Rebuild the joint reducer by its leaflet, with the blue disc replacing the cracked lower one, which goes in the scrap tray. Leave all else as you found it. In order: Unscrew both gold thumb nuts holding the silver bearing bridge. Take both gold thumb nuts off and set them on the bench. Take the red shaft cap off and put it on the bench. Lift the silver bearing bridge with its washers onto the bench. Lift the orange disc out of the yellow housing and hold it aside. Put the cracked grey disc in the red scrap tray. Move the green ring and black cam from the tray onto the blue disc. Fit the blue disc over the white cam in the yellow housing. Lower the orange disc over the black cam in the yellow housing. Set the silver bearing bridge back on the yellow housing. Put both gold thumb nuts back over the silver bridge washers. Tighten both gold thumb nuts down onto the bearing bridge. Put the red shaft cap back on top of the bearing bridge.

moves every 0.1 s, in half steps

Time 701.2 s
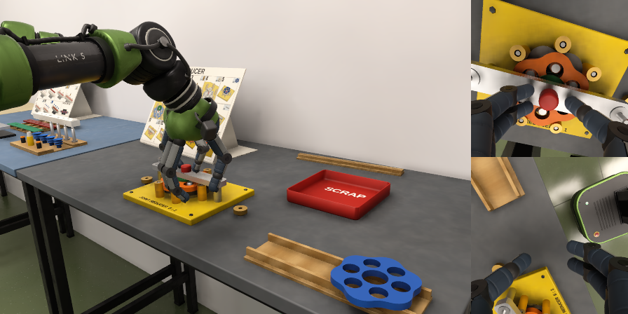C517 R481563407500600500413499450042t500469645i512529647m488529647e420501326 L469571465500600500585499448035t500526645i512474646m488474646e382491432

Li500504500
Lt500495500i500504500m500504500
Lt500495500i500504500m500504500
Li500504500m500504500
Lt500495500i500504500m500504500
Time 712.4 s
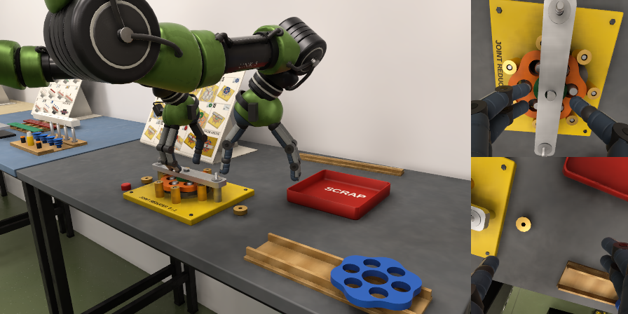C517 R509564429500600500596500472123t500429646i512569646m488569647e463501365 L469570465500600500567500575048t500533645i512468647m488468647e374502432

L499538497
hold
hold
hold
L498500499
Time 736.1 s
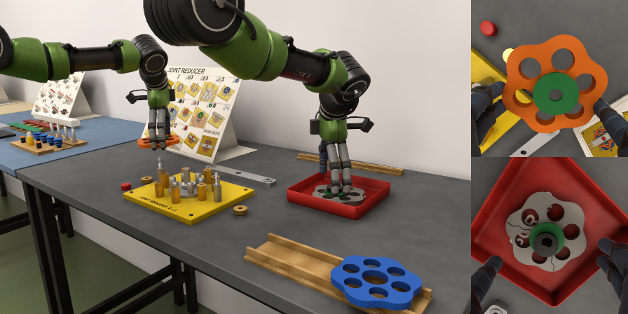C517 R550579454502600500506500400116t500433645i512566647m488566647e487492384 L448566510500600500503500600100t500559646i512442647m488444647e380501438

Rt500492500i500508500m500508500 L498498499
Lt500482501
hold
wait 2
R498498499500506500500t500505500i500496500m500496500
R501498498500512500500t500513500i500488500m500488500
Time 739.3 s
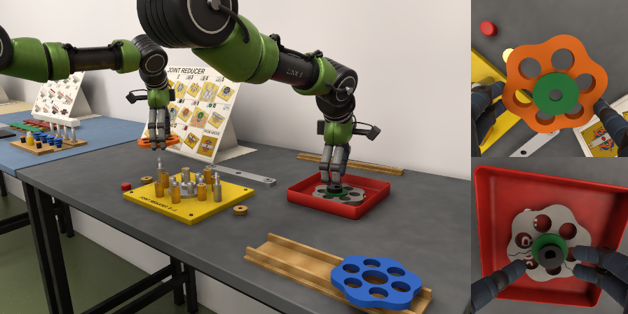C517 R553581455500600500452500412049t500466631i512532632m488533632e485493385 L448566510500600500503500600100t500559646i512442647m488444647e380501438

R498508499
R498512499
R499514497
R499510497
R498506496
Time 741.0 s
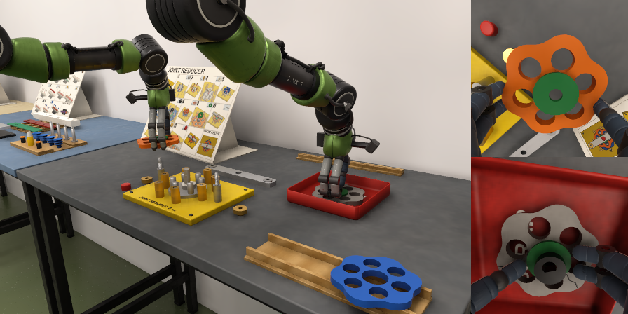C517 R553587454500600500452500412049t500466631i512532632m488533632e487491387 L448566510500600500503500600100t500559646i512442647m488444647e380501438

hold
Rt500504498i500496498m500496498
R498500499
Rt500504499i500496499m500496499
Rt500505500i500495500m500495500
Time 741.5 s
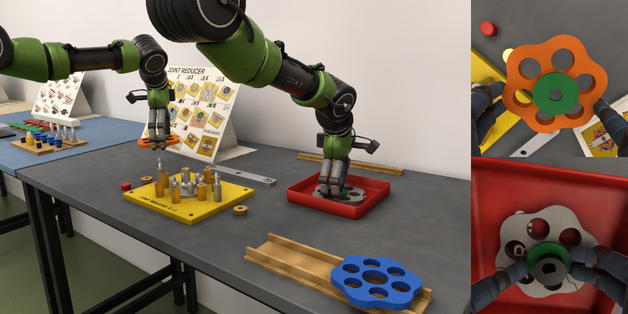C517 R553588454500600500452500412043t500470629i512529630m488529631e487491387 L448566510500600500503500600100t500559646i512442647m488444647e380501438

Rt500505500i500495500m500495500
Rt500502500i500495500m500499500
Ri500499500m500499500
Rt500502499i500499499m500498499
hold
R498490499t500503499i500498499m500497499
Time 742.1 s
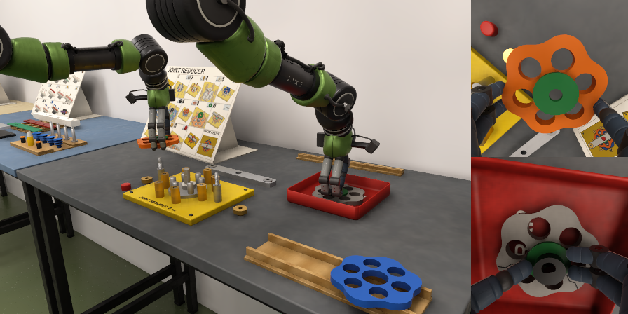C517 R553587454500600500452500412036t500473629i512526631m488527631e487491387 L448566510500600500503500600100t500559646i512442647m488444647e380501438

R498480499
R499466497
R497456494
R494456474502502501500
R493464448500506500500
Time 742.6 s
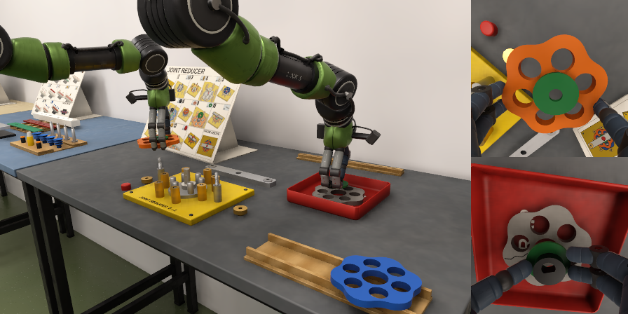C517 R553582454500600500452500412036t500473629i512526630m488526631e484493384 L448566510500600500503500600100t500559646i512442647m488444647e380501438

R491478419500510500500
R486488398500512500500
R485494384500514500500
R484496378500514500500
R485498377500514500500
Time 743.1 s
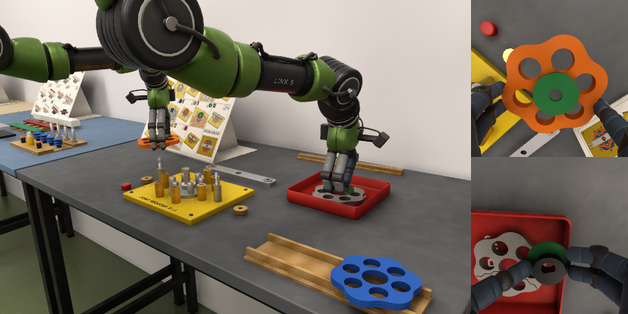C517 R551579434500600500445500417036t500473629i512526630m488526631e473499371 L448566510500600500503500600100t500559646i512442647m488444647e380501438

R485500377500514500500
R485500377500514500500
R483500376498514499500
R483498376498514499500
R483498376498514499500
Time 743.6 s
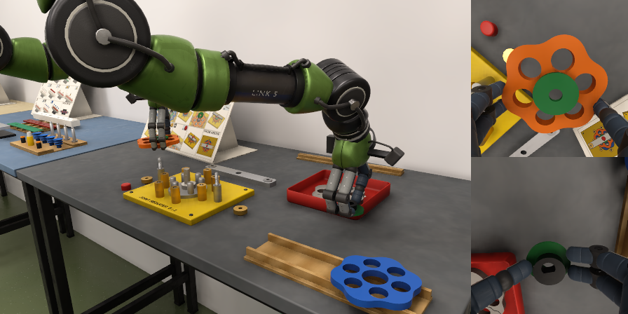C517 R548579410500600501437501422036t500473629i512526630m488526631e461502361 L448566510500600500503500600100t500559646i512442647m488444647e381501438

R485498377500514500500 Lt500481502m500513500
R485498377500514500500
R485498377500516500500
R484500378498516499500
R483500384497514501500
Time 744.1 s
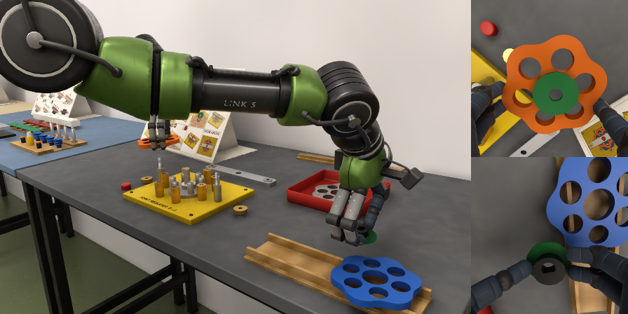C517 R545579386500600501429501429036t500473629i512526630m488526631e450502357 L448566510500600500503500600100t500559646i512442646m488443646e381501438

R486498395497512501500
R487502412497510501500
R492502433498508499500
R494502458
hold
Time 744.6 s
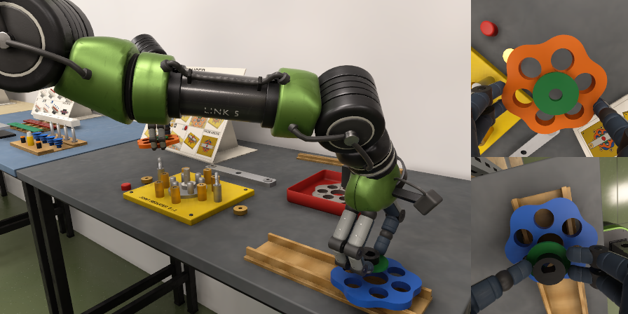C517 R544579369500600500425501434036t500473629i512526630m488526631e447502358 L448566510500600500503500600100t500559646i512442646m488443646e381501438

R498500492
R498500496
hold
hold
R501506498500498500500
R504512498500494500500
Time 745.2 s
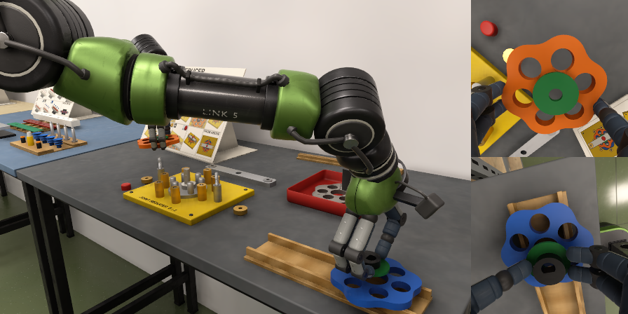C517 R544580368500600500425500434036t500473629i512526630m488526631e447502358 L448566510500600500503500600100t500559646i512442646m488443646e381501438

R505518496
R502520497
R499516497
hold
hold
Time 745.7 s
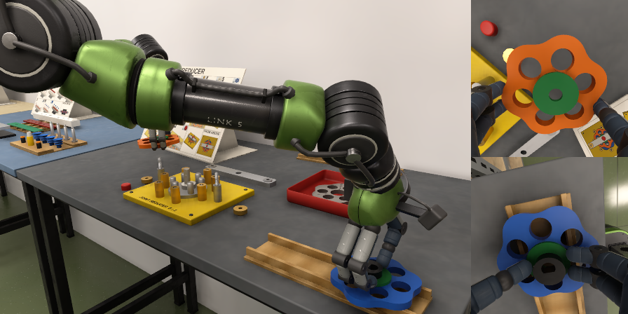C517 R544583368500600500426500432036t500473629i512526630m488526631e448502358 L448566510500600500503500600100t500559646i512442646m488443646e381501438

hold
Ri500499500m500498499
R498498499t500501500m500499500
Rt500499500i500501500m500501500
R498494499t500497500i500502500m500502500
R498480499t500496500i500504500m500504500
R498466499500498500500t500495500i500506500m500505500
R496454500500486500500
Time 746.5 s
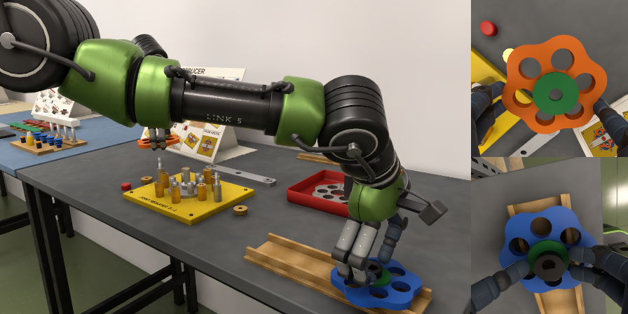C517 R544581368500600500427500432043t500469629i512529631m488530631e448502358 L448566510500600500503500600100t500559646i512442646m488443646e381501438

R493452501500472500500i500503500
R487464502502450501500
R485480503502432501500
R485490503500426500500
R486496501500432500500
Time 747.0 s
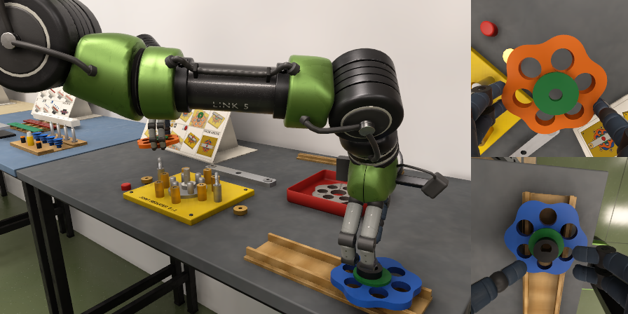C517 R542575368500600500452500412048t500467629i512532631m488532631e449502359 L448566510500600500503500600100t500559646i512442646m488443646e381501438

R490496501500452500500
R493498501
hold
hold
hold
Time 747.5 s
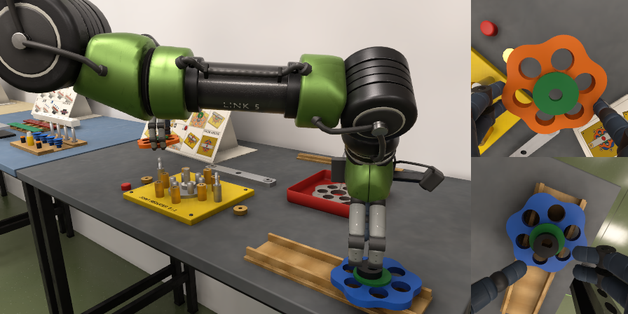C517 R541575369500600500472500404048t500467629i512532631m488532631e451502359 L448566510500600500503500600100t500559646i512442646m488443646e381501438

hold
Rt500498503i500502502m500502502
Rt500488511i500511510m500511510
Rt500473516i500526515m500526515
Rt500465513i500531513m500531513
Rt500471506i500526507m500526507
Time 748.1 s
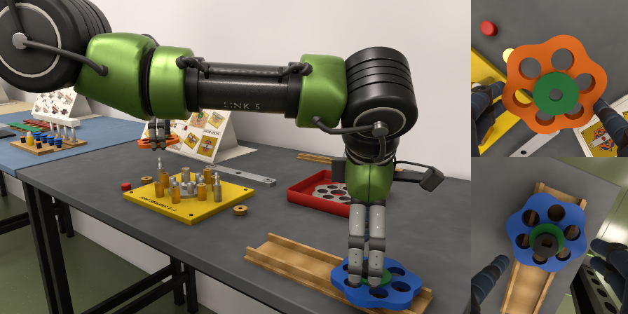C517 R541575369500600500472500404108t500436646i512561646m488561647e452502359 L448566510500600500503500600100t500559646i512442646m488443646e381501438

hold
Rt500493500i500509500m500509500
Rm500505499
hold
R498506499
R497522501
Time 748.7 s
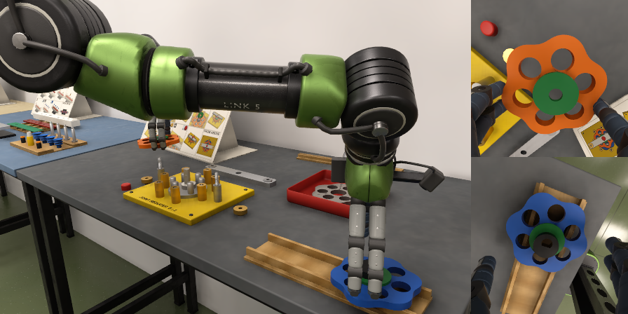C517 R541575369500600500472500404126t500425646i512574647m488574647e452502359 L448566510500600500503500600100t500559646i512442646m488443646e381501438

R497536501502500501500t500500499
R500544500
R498538499
R498526499
hold
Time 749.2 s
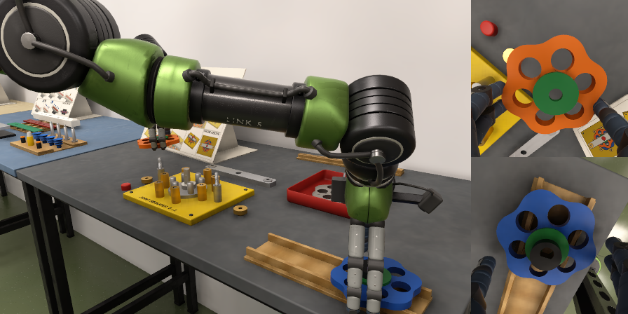C517 R541582369499600501472500404126t500425645i512574647m488574646e454502358 L448566510500600500503500600100t500559646i512442646m488443646e381501438

hold
hold
hold
Rt500506500i500495500m500495500
hold
Rt500505500i500496500m500495500
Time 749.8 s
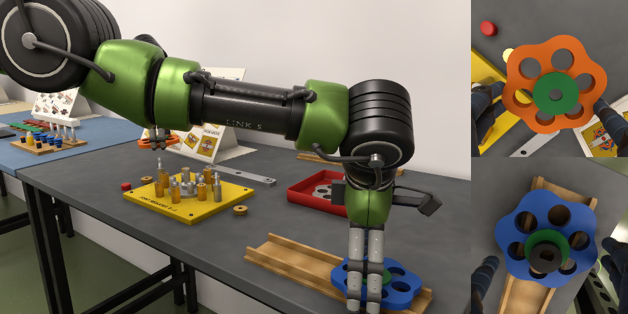C517 R541583369500600501472501404121t500431645i512569647m488569647e454502358 L448566510500600500503500600100t500559646i512442646m488443646e381501438

Rt500505500i500496500m500495500
Rt500505500i500496500m500495500
Rt500505500i500496500m500495500
Rt500505500i500496500m500496500
Rt500505500i500496500m500496500
Rt500505500m500496500
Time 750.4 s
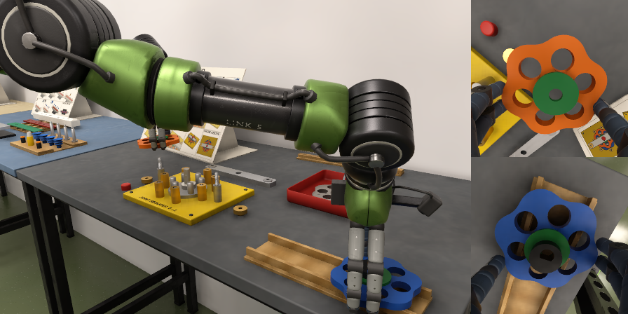C517 R541583369500600501472501404105t500439645i512562647m488561647e454502358 L448566510500600500503500600100t500559646i512442646m488443646e381501438

Rt500505500i500497500m500496500
Rt500501500i500501500m500501500
Rt500507501i500496501m500495501
Rt500514502i500490502m500489502
Rt500519502i500485502m500485502
R498490499t500518501
R498476499i500485501m500484501
R492460507500496500500
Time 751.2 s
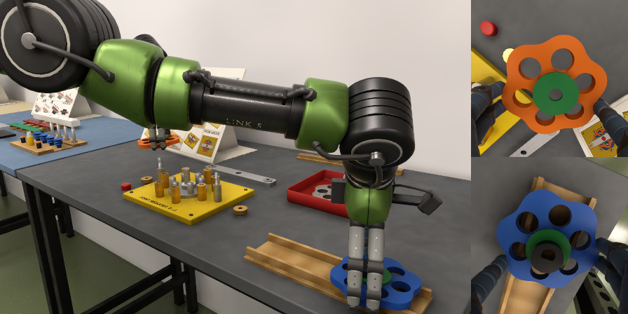C517 R541582369500600501472501404101t500443646i512561647m488560647e454502358 L448566510500600500503500600100t500559646i512442646m488443646e381501438

R482448520500490500500
R462450543500480500500
R443460569500466500500
R425468591500456500500
R415474606500448500500
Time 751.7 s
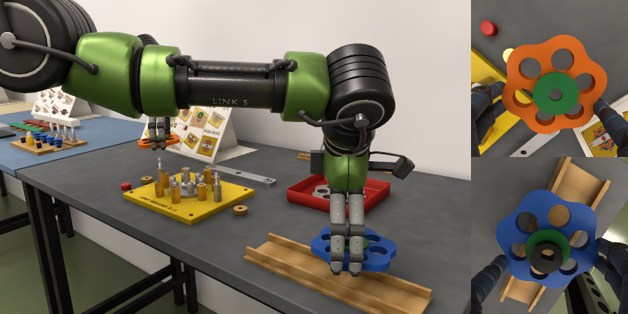C517 R534573378500600500487500401101t500442646i512560647m488559647e447502358 L448566510500600500503500600100t500559646i512442646m488443646e381501438

R409476612500446500500
R407478615500444500500
R405478616502442501500 Li500515501m500514501
R406478617502442501500
R405478616502442501500
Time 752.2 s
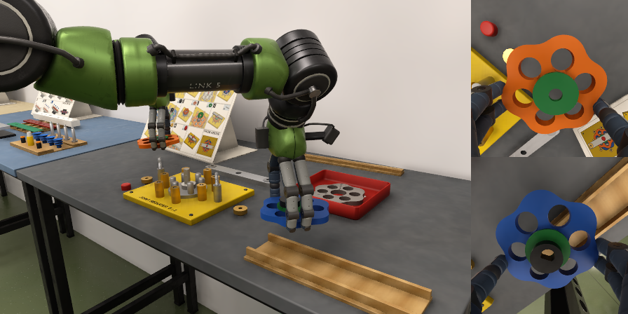C517 R516569401500600499525499403101t500442646i512560647m488559647e441501353 L448566510500600500503500600100t500559646i512441646m488443646e381501438

R405478616502442501500
R405480616503444502500
R406482617503444502500
R406486617503444502500
R405490619502442501500
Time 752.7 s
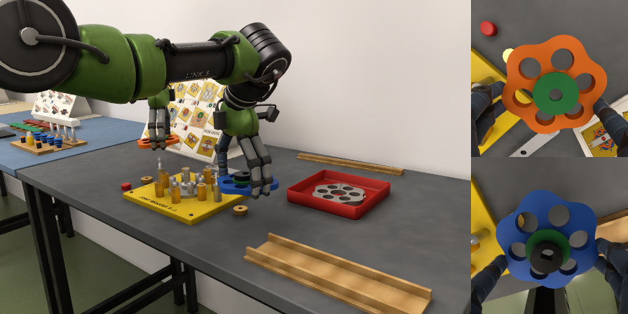C517 R498566424500600499560499420101t500442646i512560647m488559647e447501350 L448566510500600500503500600100t500559646i512441646m488443646e381501438

R405494619501442503500
R405496619501442503500
R404498618501442503500
R404498618502442501500
R409500612502446501500
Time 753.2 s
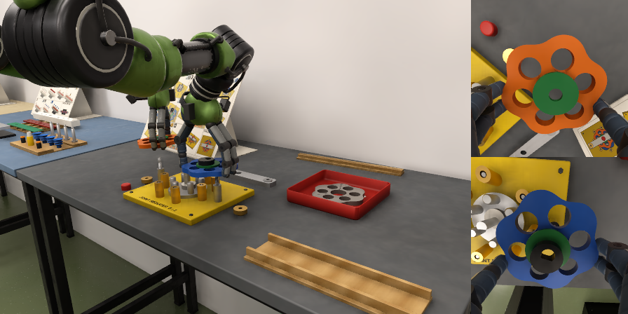C517 R480565447500600498586499449101t500442646i512560647m488559647e457502361 L448566510500600500503500600100t500559646i512441646m488443646e381501438

R418506601503452502500
R438518577501462503500
R459532548
R480534523
R492524507502496501500
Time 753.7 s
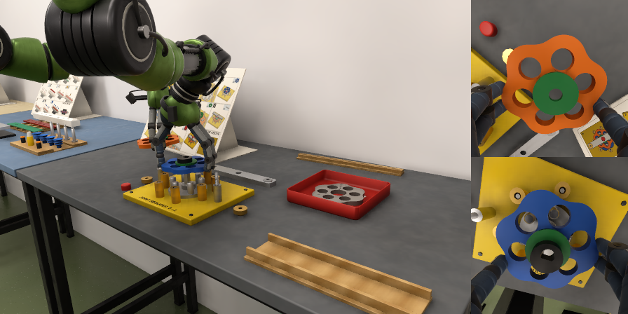C517 R468570461500600498596499471101t500442646i512560647m488559647e460500375 L448566510500600500503500600100t500559646i512441646m488443646e380501438

R497512501
hold
hold
hold
hold
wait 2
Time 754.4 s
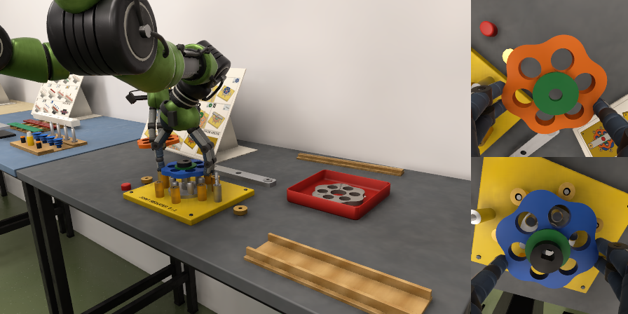C517 R468571462500600499596500471101t500442646i512560647m488559647e460500376 L448566510500600500503500600100t500559646i512441646m488443646e380501438

hold
R501498498
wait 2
R499500497503502499500
R498502499504502500500
R497508498504502500500
R498514499
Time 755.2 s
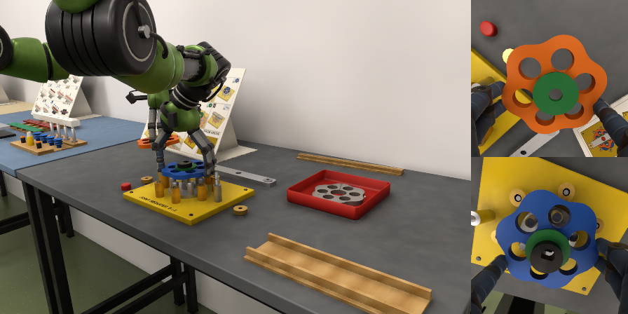C517 R468572462500600501596501470101t500442646i512560647m488559647e460500375 L448566510500600500503500600100t500559646i512441646m488443646e380501438

R499520497
R499522497502500501500
R501526498502500504500
R502528497505500507500
R502526497504500509500
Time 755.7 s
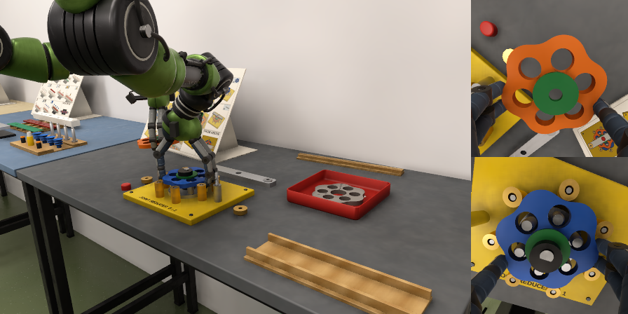C517 R468577462497600502595503470101t500442646i512560647m488559647e461500376 L448566510500600500503500600100t500559646i512441646m488443646e380501438

R502520497
R501512498
R498508499
R496504500
R494502499
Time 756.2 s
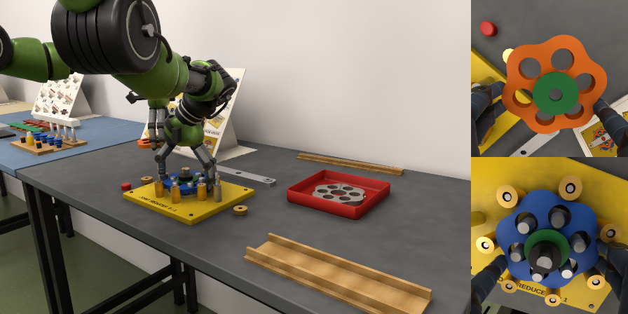C517 R468580462495600503595506470101t500442646i512560647m488559647e461500376 L448566510500600500503500600100t500559646i512441646m488443646e380501438

R496504500
R498502499499500497500
R499502497
R499500497
hold
hold
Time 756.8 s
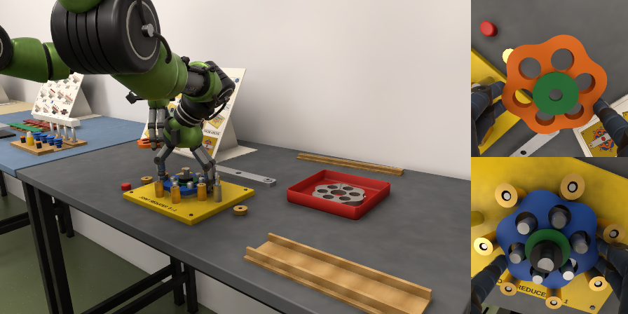C517 R468581462496600503595505470101t500442646i512560647m488560647e461500377 L448566510500600500503500600100t500559646i512441646m488443646e380501438

R499506497500500496500
R499510497499500490500
R499510497
hold
hold
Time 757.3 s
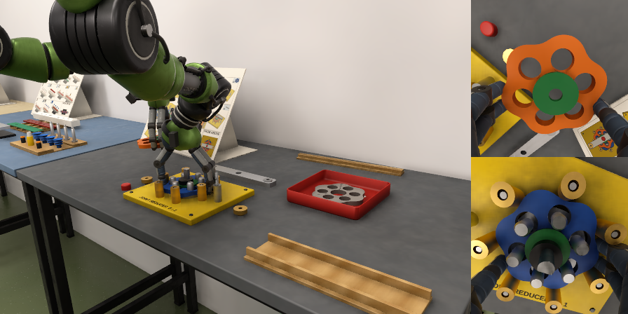C517 R468582462500600502595500470101t500442646i512560647m488559647e461500377 L448566510500600500503500600100t500559646i512441646m488443646e380501438

hold
Rt500513501i500489502m500489502
Rt500504501i500496501m500496501
Rt500499500i500501500m500501500
R498496499t500498500i500502500m500502500
R498476499t500497500i500503500m500503500
R498454499t500497500i500503500m500503500
R499428497
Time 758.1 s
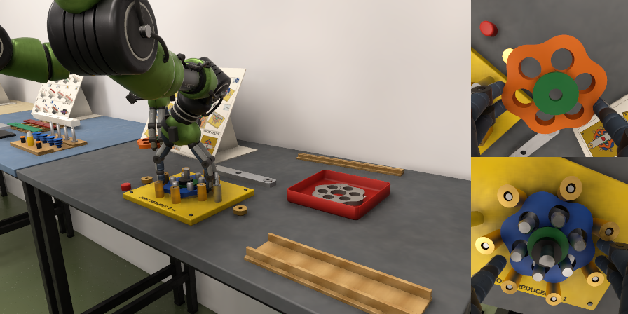C517 R468578462500600502595500470109t500438646i512564647m488563647e460500376 L448566510500600500503500600100t500559646i512441646m488443646e381501438

R505416496 L500498496
R529416493i500501500 L506498481
R560426491t500498500i500499500 L516498463501500503500
R599450487 L529496441
R629472483497498501500t500498500 L541496420
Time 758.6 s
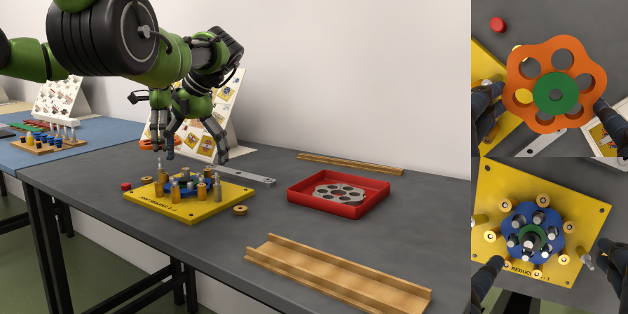C517 R478564461500600502595500470111t500436645i512564647m488564647e461500374 L451566504499600500503500600100t500559646i512441646m488443646e380501437

R647488480 L550496400501500503500
R655496477 L557496387
R657498478 L559496379501498503500
R658498477 L561496376501498503500
R658498477498500499500 L559496375501498503500
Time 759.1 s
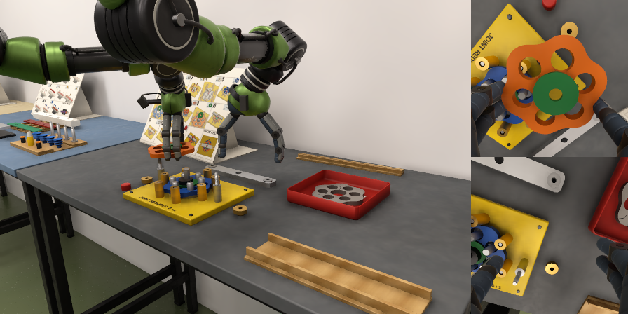C517 R509564457499600501596501471112t500435645i512564647m488564647e472497382 L462566482497600502502499600100t500559646i512441646m488443646e382501435

R657498478 L559498379501500503500
R644504481 L551506393
R624514483 L542518413499500502500
R586530486 L525530443499500502500
R547540490 L513536468
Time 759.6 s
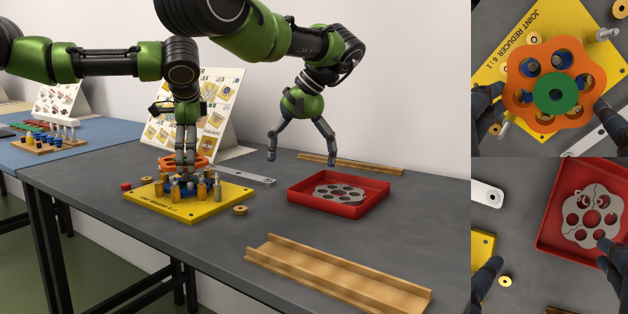C517 R534567454499600501596501471112t500435645i512564647m488564647e489489390 L472569464496600502502498600100t500559646i512441646m488443646e388501434

R517534494 L502528488
R504520498 L498516495
Lt500482501m500515501
hold
hold
hold
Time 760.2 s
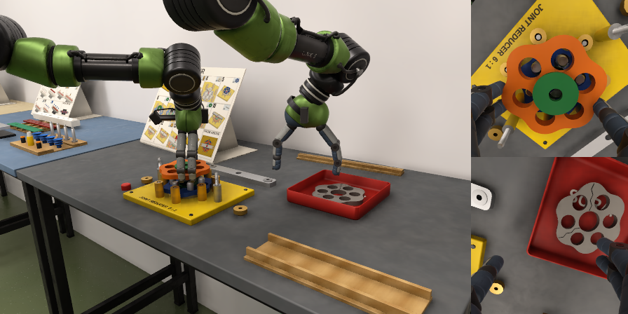C517 R536571453500600501596500471112t500435645i512564647m488564647e492488392 L472572463496600502502498600100t500559646i512441646m488444646e389500434

hold
hold
R495496502
hold
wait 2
R498498499
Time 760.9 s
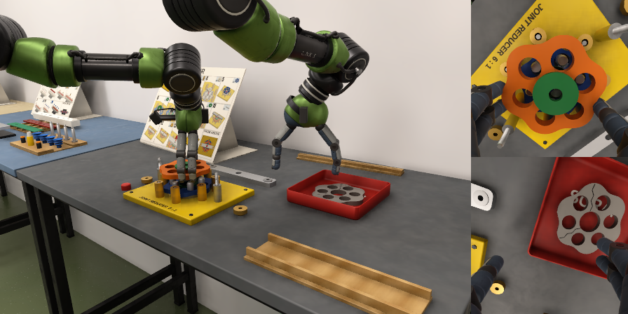C517 R535570454500600501596500471112t500435645i512564647m488564647e492488392 L472572463496600502502498600100t500559646i512441646m488444646e389500434

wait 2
L497500501
L497502501
L499508502
L497514501
L498518499503500499500
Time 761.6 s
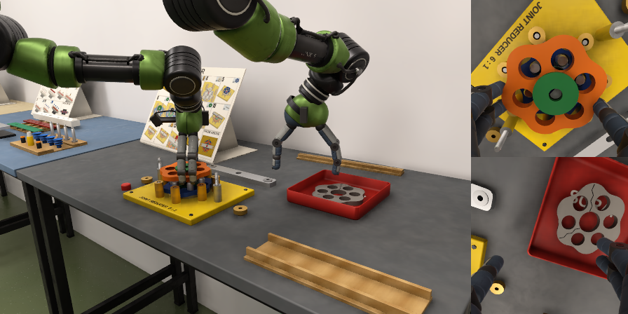C517 R535570454500600501596500471112t500435645i512564647m488564647e492488392 L472574463495600502502498600100t500559646i512441646m488444646e390500434

L498520496507500499500
L498516496509500500500
L498514496507500499500
L497510498
L497508501503500499500
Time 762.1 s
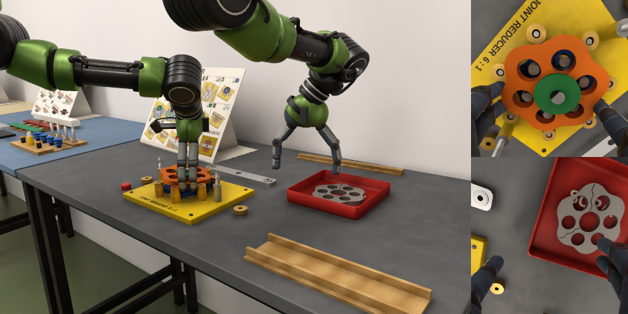C517 R535570454500600501596500471112t500435645i512564647m488564647e492488392 L472577463496600506502494600100t500559646i512442646m488444646e390500433

L496506502
L498506503
L496506502500500500500
L497506501497500501500
hold
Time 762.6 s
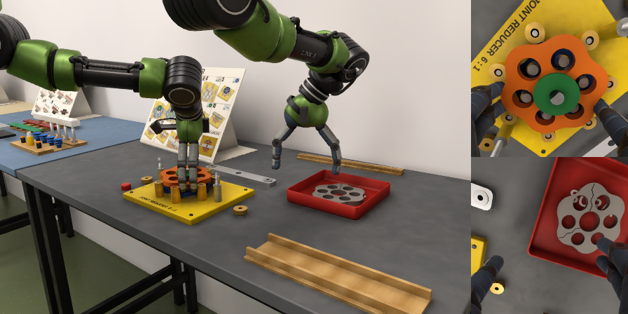C517 R535570453500600501596500471112t500435645i512564647m488564647e492487392 L472577463496600505502495600100t500559646i512441646m488444646e391500434

hold
hold
L496500500493500496500
L496494500489500496500
L497496501489500496500
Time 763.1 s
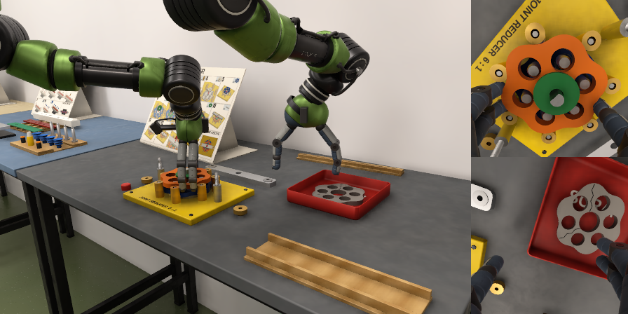C517 R535570454500600501596500471112t500435645i512564647m488564647e492488392 L472577463497600501502499600100t500559646i512441646m488444646e390500434

L500498500
L498502499
L498504499
L495502497499500502500
L494502499
